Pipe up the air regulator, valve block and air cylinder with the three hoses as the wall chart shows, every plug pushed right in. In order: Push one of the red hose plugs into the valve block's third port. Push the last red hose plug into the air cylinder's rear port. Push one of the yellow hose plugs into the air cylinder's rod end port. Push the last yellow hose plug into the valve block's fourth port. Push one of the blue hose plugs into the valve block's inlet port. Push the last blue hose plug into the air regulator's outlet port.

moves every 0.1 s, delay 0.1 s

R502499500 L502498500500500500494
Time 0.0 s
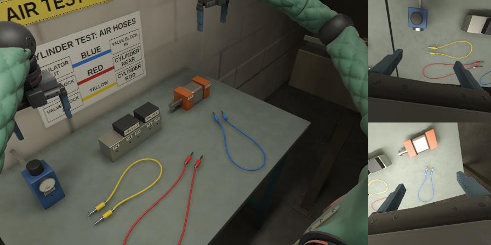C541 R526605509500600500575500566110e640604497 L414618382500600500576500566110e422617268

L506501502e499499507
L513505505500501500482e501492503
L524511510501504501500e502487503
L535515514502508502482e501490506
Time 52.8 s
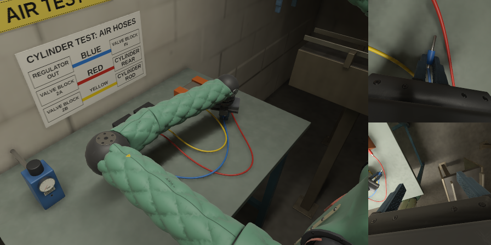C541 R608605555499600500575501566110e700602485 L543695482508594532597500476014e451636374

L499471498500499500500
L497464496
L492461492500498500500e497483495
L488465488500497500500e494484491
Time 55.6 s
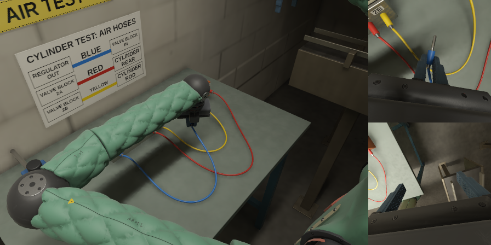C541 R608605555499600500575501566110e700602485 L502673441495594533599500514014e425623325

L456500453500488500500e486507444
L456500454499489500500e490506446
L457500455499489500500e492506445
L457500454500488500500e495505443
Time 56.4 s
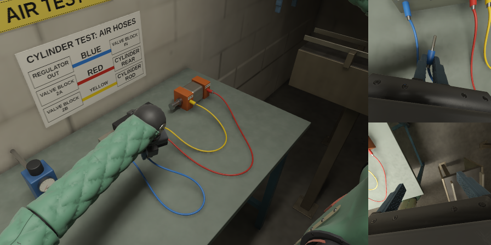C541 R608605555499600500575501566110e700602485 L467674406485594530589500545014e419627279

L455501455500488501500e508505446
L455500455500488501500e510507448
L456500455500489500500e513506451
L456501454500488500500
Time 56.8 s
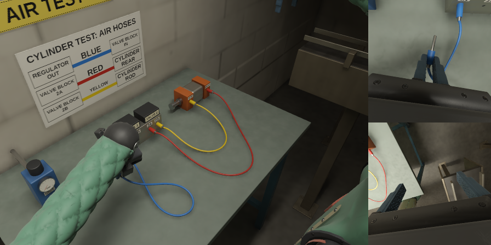C541 R608605555499600500575501566110e700602485 L446674385480594526579500561014e425630248

L456501455499488500500
L454503459499489500500
L453508466500492500500
L454514479500494501500
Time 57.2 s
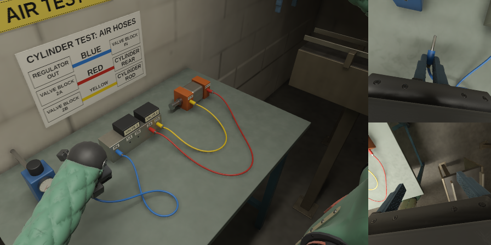C541 R608605555499600500575501566110e700602485 L426677368476595523569500572014e431634230

L461518495e500501499
L472517505e495499510
L483511509e494500512
L494505506e494502512
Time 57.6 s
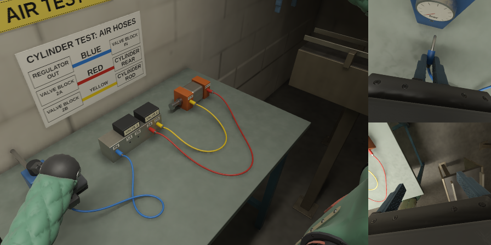C541 R607605555499600500575501566110e700602485 L413684369475594522567501574014e431634230

L499500502
hold
hold
hold
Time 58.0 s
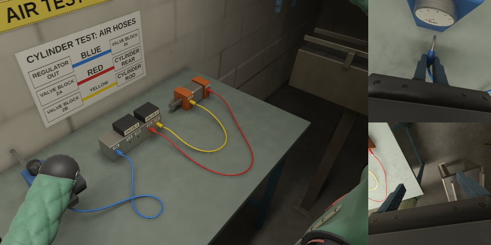C541 R608605554499600500575501566110e700602485 L413684369475594522567501574014e431635231

hold
L501499500
L501499501
hold
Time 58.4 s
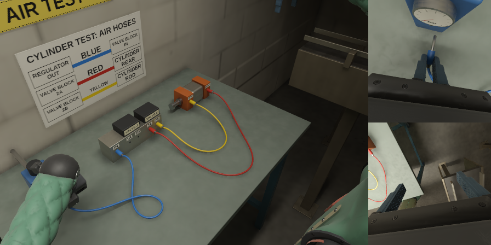C541 R607605555499600500575501566110e700602485 L413684369475594522567501574014e431635231

hold
hold
L496501497
L491502495
L490502496
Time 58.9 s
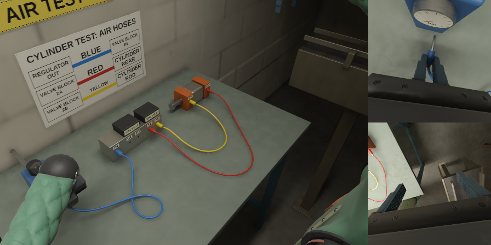C541 R607605555499600500575501566110e700602485 L411685369475594522567501574014e431635231

L491501499
L493500503500499500500
L495499504
L495499505
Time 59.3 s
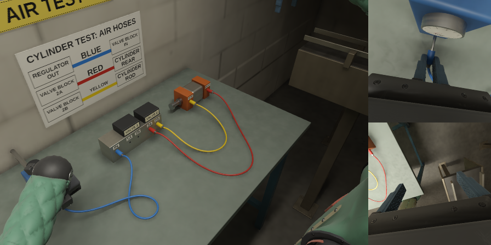C541 R607605555499600500575501566110e700602485 L408686370475594522567500575014e431635231

L493499505
L492498506
L491499508
L491499508
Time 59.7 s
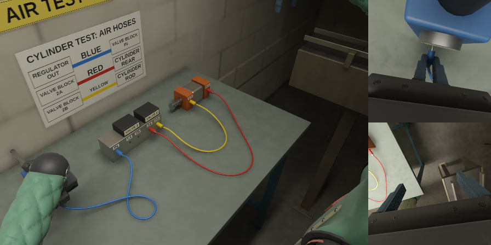C541 R607605555499600500575501566110e700602485 L405686372475594521566501575014e430635234

L490499508
L490499508
L491499507
L494499505
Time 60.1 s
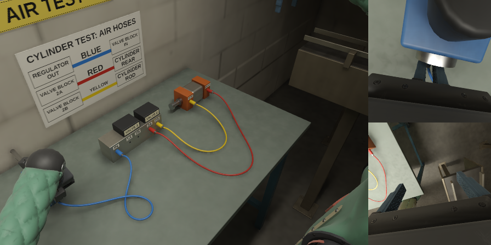C541 R607605555499600500575501566110e700602485 L402686375476595521566501575014e428635238

hold
hold
hold
L498499501502500501519
L500498499
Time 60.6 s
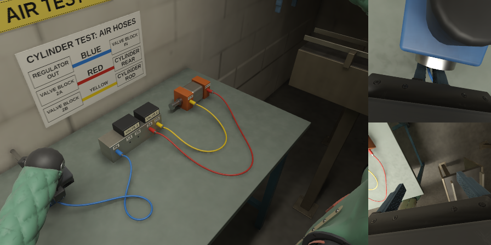C541 R608605555499600500575501566110e700602485 L402686375476595520566501575014e428635238

L503491497
L506482495
L510467489e503491494
L512457483
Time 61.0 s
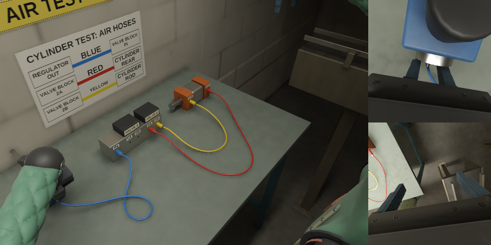C541 R607605555499600500575501566110e700602485 L403683375476595522567500575033e428635237

L515448473
L516447466
L516449457
L516454453
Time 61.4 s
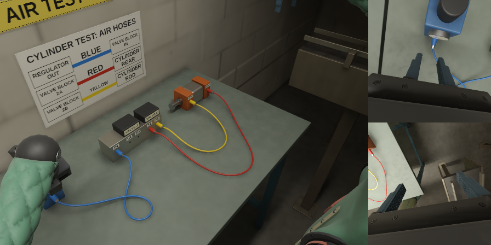C541 R607605555499600500575501566110e700602485 L409663364475594522566500575033e433631227

L515459455
L512465460
L508474470
L505483481
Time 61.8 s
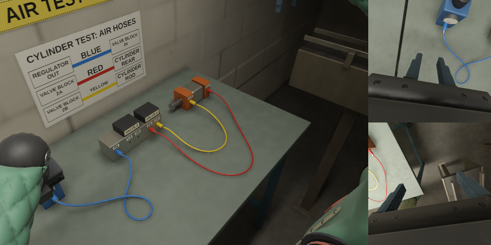C541 R608605554499600500575501566110e700602485 L415645346475594522567500575033e440632214

L503491490
hold
hold
hold
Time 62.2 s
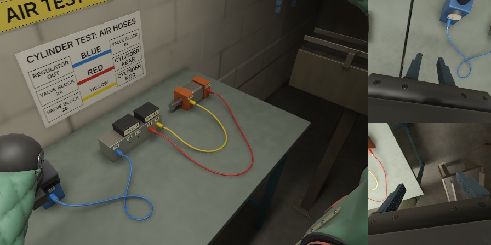C541 R607605555499600500575501566110e700602485 L416641341475594522567500575033e442633211

hold
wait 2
L501498498
hold
L501499499
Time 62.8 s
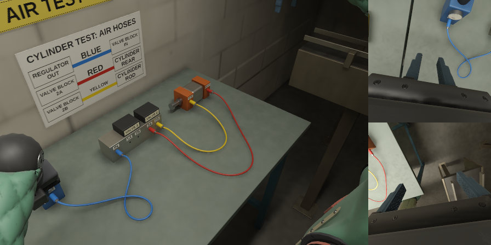C541 R607605555499600500575501566110e700602485 L416641341475594522567500575033e442633211

hold
hold
hold
hold
hold
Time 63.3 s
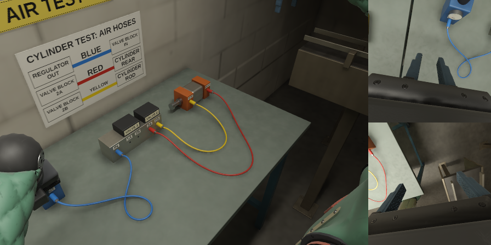C541 R607605555499600500575501566110e700602485 L416641341475594522567500575033e442633211

hold
hold
hold
hold
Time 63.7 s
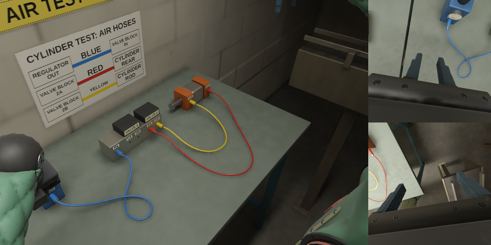C541 R607605555499600500575501566110e700602485 L416641341475594522567500575033e442633211

done
